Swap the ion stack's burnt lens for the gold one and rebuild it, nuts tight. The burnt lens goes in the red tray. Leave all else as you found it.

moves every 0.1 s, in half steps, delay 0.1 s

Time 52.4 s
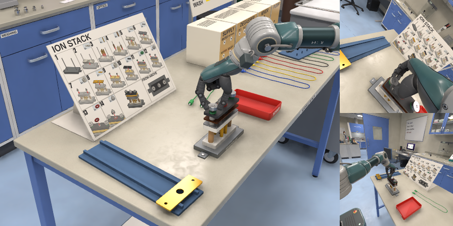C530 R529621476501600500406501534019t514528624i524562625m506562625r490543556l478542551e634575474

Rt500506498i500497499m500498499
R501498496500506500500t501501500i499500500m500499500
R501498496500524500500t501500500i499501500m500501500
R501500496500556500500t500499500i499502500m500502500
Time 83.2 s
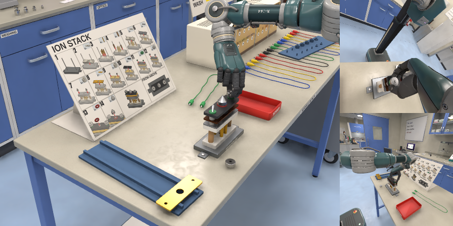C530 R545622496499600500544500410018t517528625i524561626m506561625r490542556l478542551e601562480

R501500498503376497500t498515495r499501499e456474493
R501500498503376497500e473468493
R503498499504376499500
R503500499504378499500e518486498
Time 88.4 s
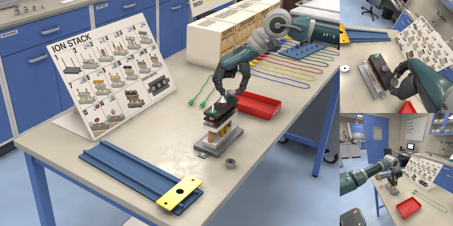C530 R544622497500600500401500512030t515524624i523570626m507569626r490540566l478539560e644582468

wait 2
Rt500504500i500495500m500495500
Ri500494500m500494500
Rt500504500i500494500m500494500
Rt500499500i500494500m500494500
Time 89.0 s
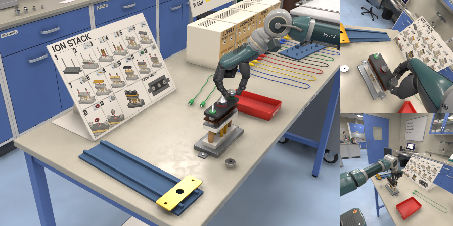C530 R544621497500600500401500511023t515526625i523564626m507564626r490540566l478539559e644582468

Ri500494500m500499500
Rt500503499i500498499m500498499
Rt501510498i500498499m500496498r500500499l500500499
Rt501513497i499497498m499494497r500500497l501500497
R503500497500484500500i499496499
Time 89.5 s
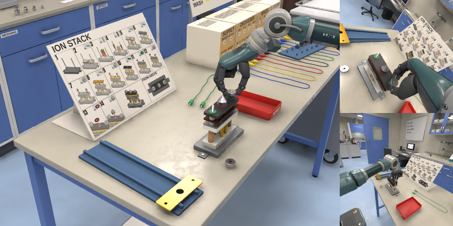C530 R544621497500600500401500511020t515527624i524562626m507562626r490540565l478539559e644582468

R501500496501448498500i499495499r500500497l501501497
R501498496501418498500r500500497
R501498496502398501500i499494498m500493498l500500498
R501500496502388501500t499512497r500500497l500500498
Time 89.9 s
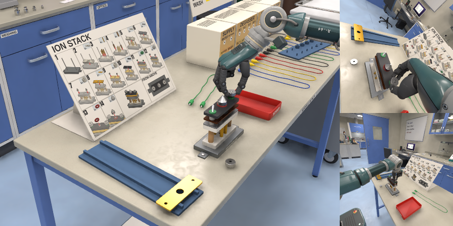C530 R544622497501600500405501470019t516528624i524562626m506562625r490540561l479540555e637577472

R501500496502382501500t499514496i499493497m500492497l500500498
R501498496500378500500r500501497l500501498e390446532
R501498498501378498500l500501498
R501498498503378499500i499494498l500501498
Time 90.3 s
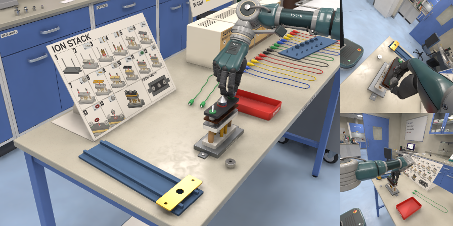C530 R544621496500600500462500408019t516528624i524561625m506562625r490540558l478541553e616566479

R501500496503376499500i499493498r500501499
R503500497503376499500e413474502
R503500499503378499500
R503498499503378499500r500501499e451478496
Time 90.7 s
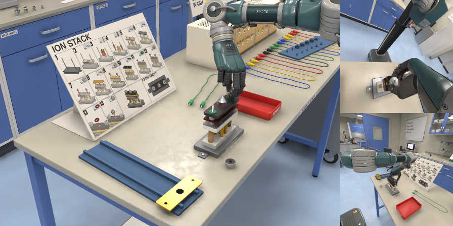C530 R545621496499600500548500412018t516528624i524561625m506562625r490541557l478541551e599561480

R501500498503376499500e468474494
R501500498504376499500
R501500498504376499500e510484497
R501500498504376499500t498514496r499501500
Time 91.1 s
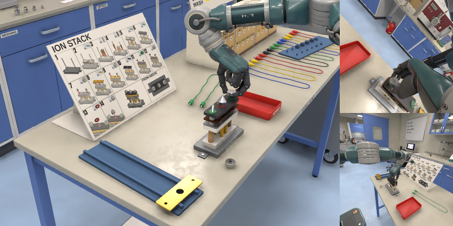C530 R545621497499600499598501482018t516528624i524561625m506562625r490542556l478541551e596557479

R501500498504376499500
R501500498504376501500e563510500
R501500498502376501500
R499500497502376501500
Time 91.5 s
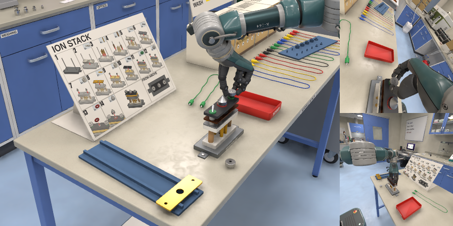C530 R545621497500600499575501566018t516528624i524561625m506562625r489543556l478541551e609558479

R499500497504376501500e611574489
R499500496503376503500
R499500496503378503500
R499498496503380503500t498513496
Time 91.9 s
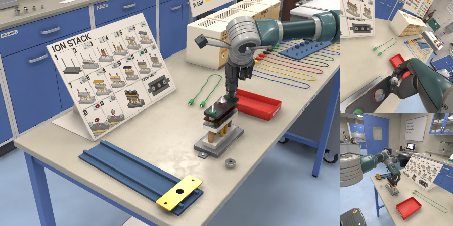C530 R544621497501600498495502600018t515528624i524561625m506562625r489543556l478541551e631573475

R499498496503386503500e586554457
R499498496503394503500
R501498496503410503500
R501496498503446505500
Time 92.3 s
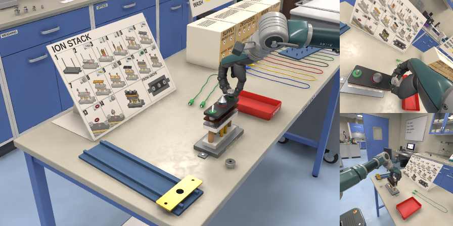C530 R544621497502600499425502566018t514528624i524561625m506562625r489543556l478541551e644581468

R501498498501480504500
hold
hold
R501498498502504501500t499510498i499495499m501495498
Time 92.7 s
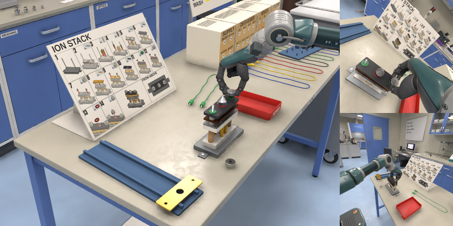C530 R544621497500600500416500554018t514528624i524561625m506562625r489543556l478541551e645582467

R501498498500514500500t500503500i500499500m500498500
R501498498498546499500t500499500i500501500m500501500
R503500499498578499500t500499500i500501500m499501500
R501500496500598500500t500498499i500502499m500502499
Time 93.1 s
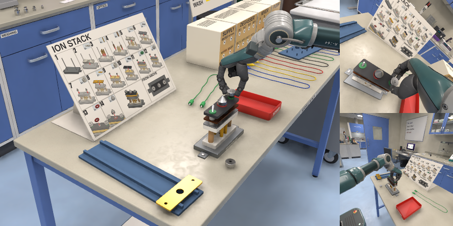C530 R544621497500600499430501571022t514527624i525562626m506563626r489543556l478541551e643579469

R501500496500608500500t500498500i500502500m500503500
R501498498500614500500t500497500i500503500m500503500
R501498498501618498500m500502500e390450537
R501498498499622497500t501500500i499504500m500503500r500498502l501499502
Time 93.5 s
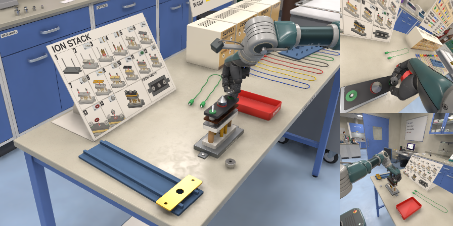C530 R545622497499600499502501600027t514524624i525566625m506566625r489543556l478541551e625571477

R501496498499622497500r500499504l501498505
R502498494498622499500r500499503l500499504e403468512
R502498494498622499500r500499506l500499502e415456503
R502498494498622499500l500500502e425448496
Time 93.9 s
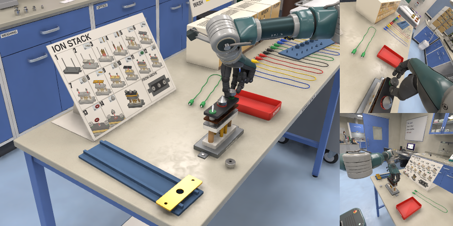C530 R545622497499600500579501561030t515524624i524569625m506569625r490541560l478540555e605562480

R502496494498622499500r500499505e439460494
R501496496498624499500r500500502l501500502e455482495
R501498496497622501500r500500501
R499498496497622501500l500500502
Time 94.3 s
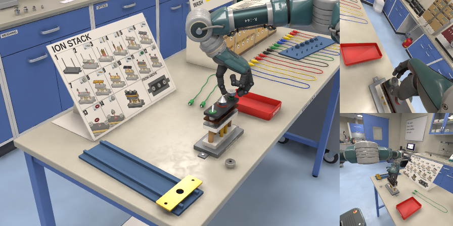C530 R545621497500600501597500476030t515524624i524569625m506569625r490540565l478539557e595558479

R499498496497622501500l500500502e511516504
R501498496497622501500
R501498496499622502500
R501498496499620502500e574520500
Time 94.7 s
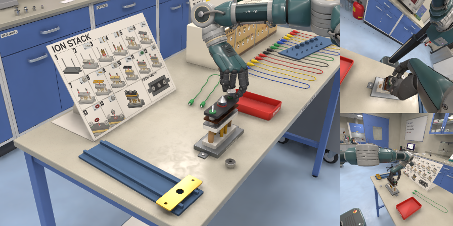C530 R545621496501600500543500410030t515524624i524569625m506569625r490540566l478539559e602561480

R499498497499620502500
R499498497499622502500
R501498498499622502500
R501496496501622504500
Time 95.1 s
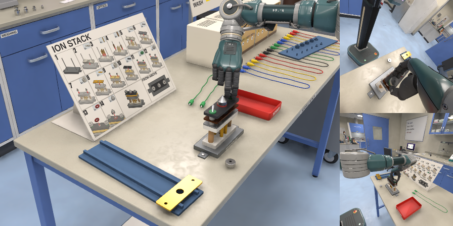C530 R544622497502600500457501410030t515524624i524569625m506569625r490540566l478539559e622568477

R499498496501620503500
R499496497501614503500
R499496497501606503500
R499498497501598504500
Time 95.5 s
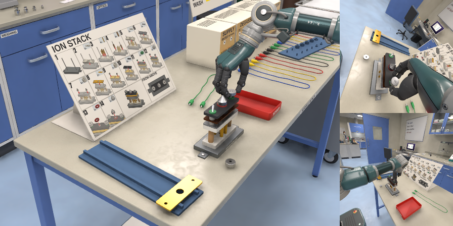C530 R544621497502600500404502473030t515524624i524569625m506569625r490540566l478539559e640580470

R499498497501566504500
hold
R501498498
hold
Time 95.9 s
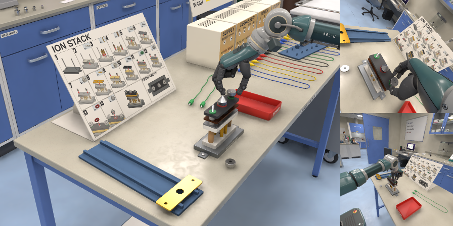C530 R544621497500600500401500511030t515524624i524569625m506569625r490540566l478539559e644582468

Ri500498500m501498500
Rt500504501i500495500m501495500
Ri500495500m500495500
Rt500504500i500495500m500494500
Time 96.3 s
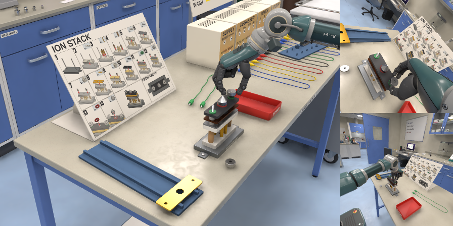C530 R544621497500600500401500511025t515526625i524566625m507566626r490540566l478539559e644582468

Rt500499500i500495500m500495500
Ri500497500m500494500
Rt501508498i499498499m500498498
Rt502516496i499496498m500496497r500501498l501500498
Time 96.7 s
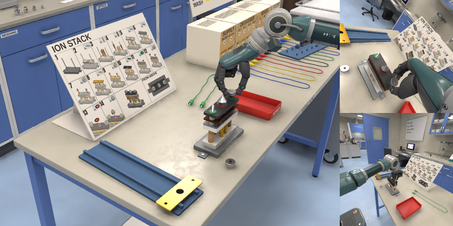C530 R544621497500600500401500511022t515525625i524562626m506561626r490540566l478539559e644582468

Rt502522494i499493497m499494496r500500497
R501498496501470498500t502519495m499493497r500500497l501500497
R499498496503430499500i499492498r500500497
R499498496502404501500i498490497m500492497r500500497l501500498
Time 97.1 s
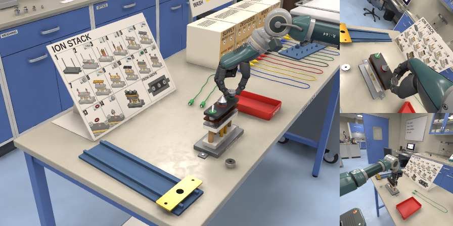C530 R544621497501600500400501496018t515529624i524563625m506562625r490540563l479539557e642580470

R499498496500392500500r500500497l500501498
R499498496500384500500
R501498496502380501500t501517495i499491497r500501497l500500498e395442534
R502498494502378501500m500493497l500501498
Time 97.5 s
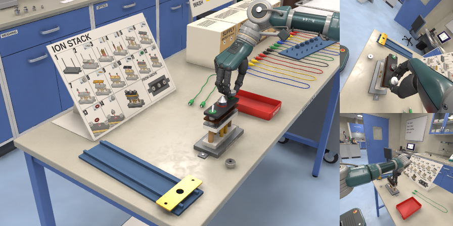C530 R544621497500600500433500425018t516529624i523563625m506561625r490540560l479540554e625570477

R501498496503378499500
R501498496501378498500r500501498l500501498
R503498497503378499500
R503500497503376499500e422476499
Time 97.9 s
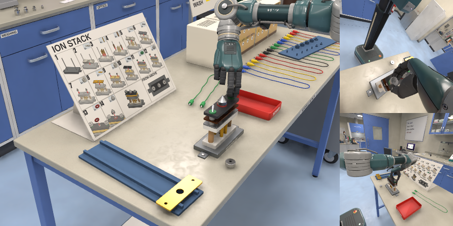C530 R544621496500600500516500401018t516529624i524563625m506561625r490541557l478541552e604563480

R503498497503376499500r500502499
R503498499503378499500e460476495
R503500499503378499500e481474494
R503498499504376499500
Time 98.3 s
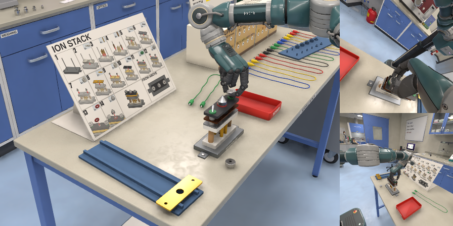C530 R545621496499600499587500451018t516529624i524563625m506561625r490543556l478541551e595557479

R503498499504376499500t499517495
R502498501503376499500e536494500
R500498500502378501500
R501498498504378501500
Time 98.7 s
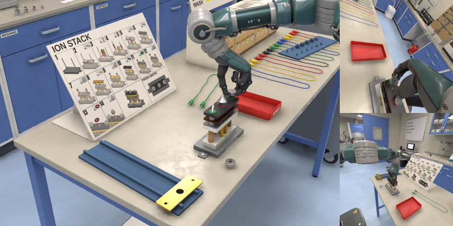C530 R545621497500600499592500538018t514529624i524562625m506562625r490543556l478541551e603556479

R501500498504376501500
R499500497502376501500
R499498497502378501500
R499498497501378503500
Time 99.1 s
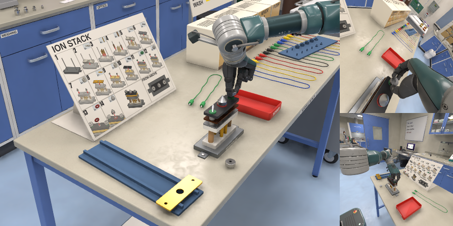C530 R545621497501600499528501596018t513529624i524562625m506562625r490543556l478541551e623566477

R499498497501380503500
R499498496503384503500t503517495e596566459
R499496496503392503500
R501496498503398503500
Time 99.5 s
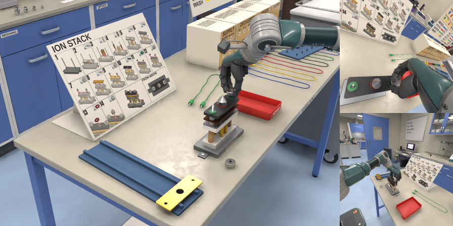C530 R544621497502600499446502584018t514529624i524562625m506562625r490543556l478541551e642579470

R499488497501426504500
R501478498501466504500
R501466498
R501458498
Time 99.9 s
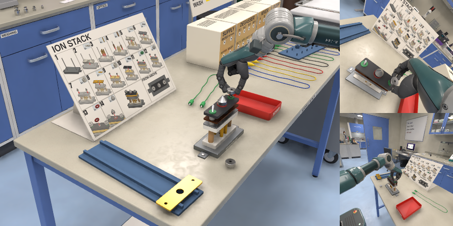C530 R544618497500600500416500554018t514529624i524563625m506562625r490543556l478541551e645581467

R503458505
R508468520500502500500
R519484544500504500500
R527500570500506500500e501508498
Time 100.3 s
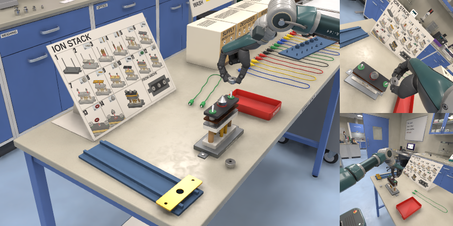C530 R545611500500600500416500554018t514529624i524563625m506562625r490543556l478541551e644581468

R529520575500506500500e503512497
R523542563500506500500
R516572539
R507598517502502501500
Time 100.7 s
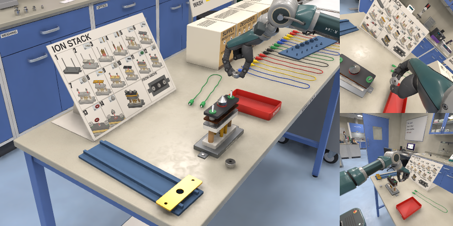C530 R551618515500600499418501558018t514529624i524563625m506562625r490543556l478541551e645582467

R501616504502502501500
R501624498
R499608496
R499582496
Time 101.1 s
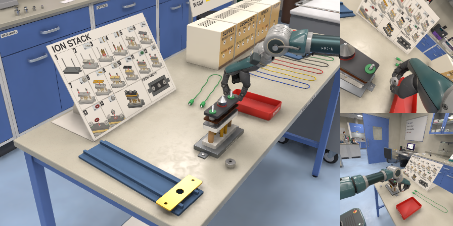C530 R552642516501600499419501558018t514529624i524563625m506562625r490543556l478541551e644580468

R499554496
R499534496
R501518496
hold
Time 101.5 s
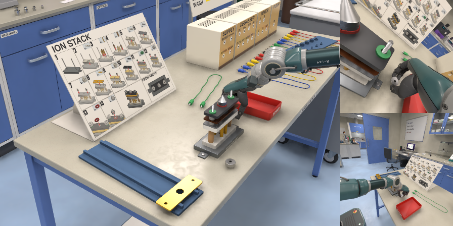C530 R551653516500600500419500558018t514529624i524563625m506562625r490543556l478541551e642579469

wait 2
Rt502512497i499493498m500495498
Rt501504499i500498499m500498499
Rt500499500i500501500m500501500
Rt500499500i500501500m500501500
Rt500498500i500502500m500502500
Rt500498500i500502500m500502500
Rt500494500i500506500m500507500r500499502l500499501
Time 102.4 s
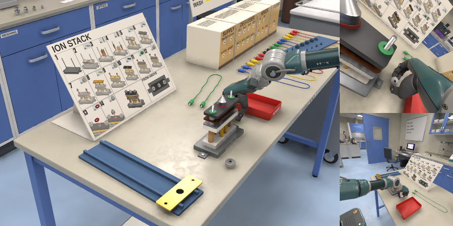C530 R551654516500600500419500559024t514526624i524565625m506564625r490543556l478541551e642579469

Rt500490500i500511500m500512500r500498504l500499503
Rt501486500i500515500m500516500r500497505
Rt501490500r500499506l501499505
Rr500499504
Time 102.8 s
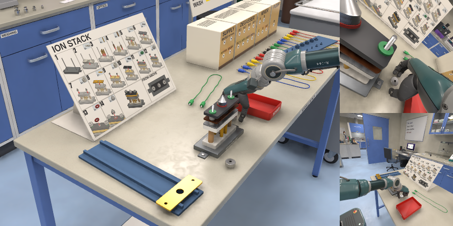C530 R551654516500600500419500559050t515514625i524579625m506579625r490540560l478540554e642579469

Rr500500504l500500503
Rl500500502
hold
Rr500500501
Rl500500501
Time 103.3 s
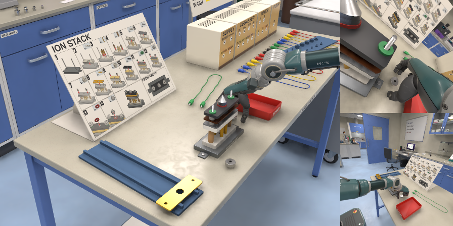C530 R551654516500600500419500559056t515511625i524582625m506582625r490540566l478540559e642579469

R501492496
R501466496
R501436496
R501404496
R501380496
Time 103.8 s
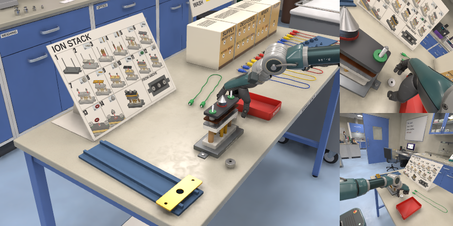C530 R552645516500600500419500559056t515511625i524582625m506582625r490540566l478540559e645580467

R500368494
R498372489
R491396471
R479422451
